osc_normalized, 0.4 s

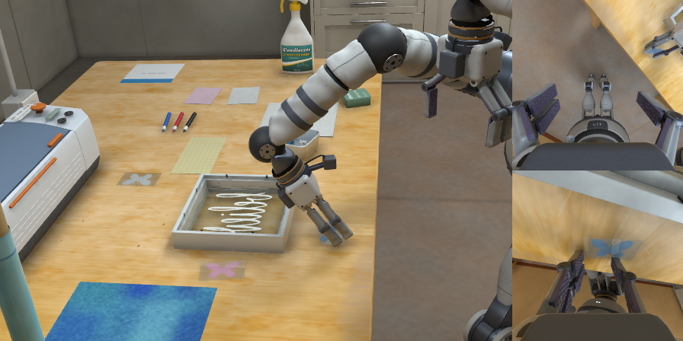R 400 -242 25, -44 33 -83, -53 -85 -7, 46. L 343 -1 308, 0 0 -100, 0 -100 0, 120. Camera 1111 598 773, -47 -74 -48, -82 57 -8

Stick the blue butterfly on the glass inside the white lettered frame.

[-0.014, -0.017, -0.011, 0.000, 0.000, 0.000, 0.24, 0.000, 0.000, 0.000, 0.000, 0.000, 0.000, -1.00]
